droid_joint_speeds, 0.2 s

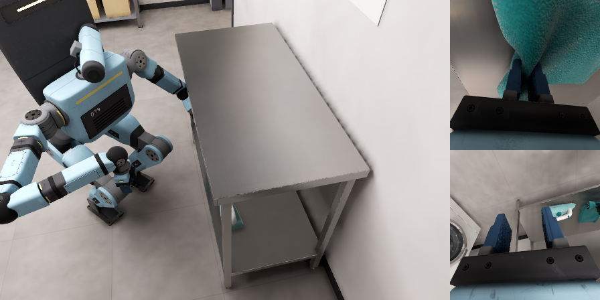R joints 91 54 -86 121 -87 94 -151, 487 -257 790, 0 0 -100, -60 80 0, 48. L joints 15 38 -46 81 27 -65 -15, 500 390 271, 16 15 -98, 74 63 22, 14. Torso joints 13. Camera 1281 -736 1887, -37 57 -73, 84 54 -1

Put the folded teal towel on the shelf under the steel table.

[0.00, 0.00, 0.00, 0.00, 0.00, 0.00, 0.00, 0.49, -0.02, -0.07, 0.00, -0.12, 0.24, 0.01, -0.14, 0.90, 0.000]
